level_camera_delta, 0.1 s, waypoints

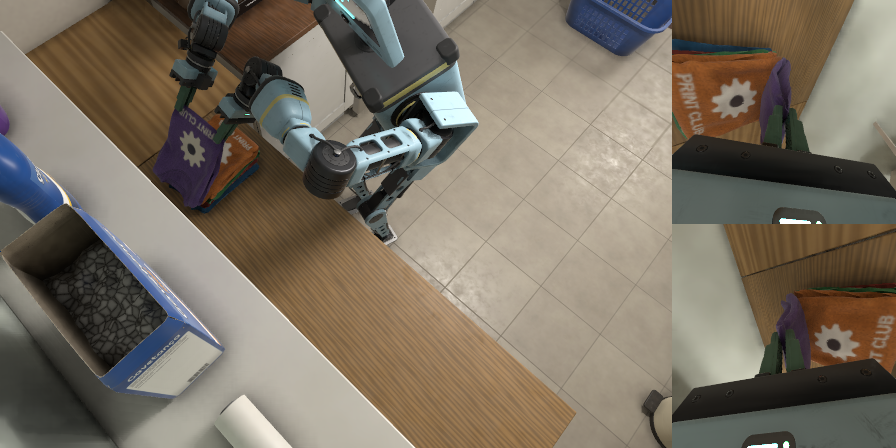R -394 1006 764, -48 72 -50, 47 69 54, 7. L -281 1006 665, -60 71 -38, -47 -69 -54, 7. Base. Camera 2134, 2 92 39, 100 -2 0

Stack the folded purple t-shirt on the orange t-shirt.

R508510508502501498499 L509509509502500499499 B500500500
